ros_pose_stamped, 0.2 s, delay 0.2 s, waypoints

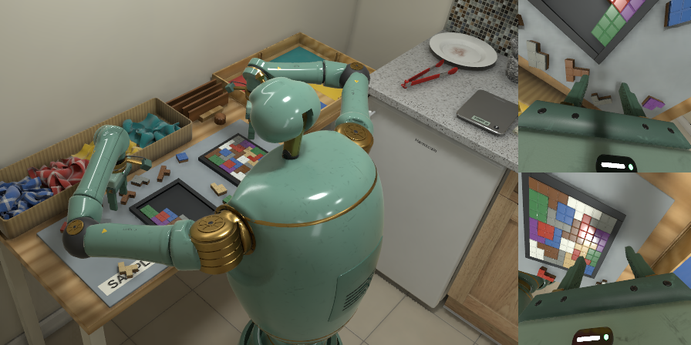R 498 -319 93, 0 0 -100, 61 -79 0, 72. L 547 177 69, 0 -1 -100, -50 87 0, 56. Base. Camera -439 812 1215, 46 -59 -67, -73 -67 9
right_pose: {position: {x: 0.4985, y: -0.3195, z: 0.0932}, orientation: {x: 0.946, y: 0.323, z: -0.001, w: 0.000}}
right_gripper: {position: 0.0719}
left_pose: {position: {x: 0.5468, y: 0.1768, z: 0.0687}, orientation: {x: 0.258, y: -0.966, z: 0.003, w: 0.002}}
left_gripper: {position: 0.0561}
base: {forward: 0.0000, left: 0.0000, turn_left: 0.000}

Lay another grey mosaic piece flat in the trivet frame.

right_pose: {position: {x: 0.4986, y: -0.3194, z: 0.0926}, orientation: {x: 0.946, y: 0.323, z: -0.001, w: 0.000}}
left_pose: {position: {x: 0.5842, y: 0.2062, z: 0.0665}, orientation: {x: 0.395, y: -0.919, z: -0.001, w: 0.000}}
base: {forward: 0.0002, left: 0.0002, turn_left: 0.000}
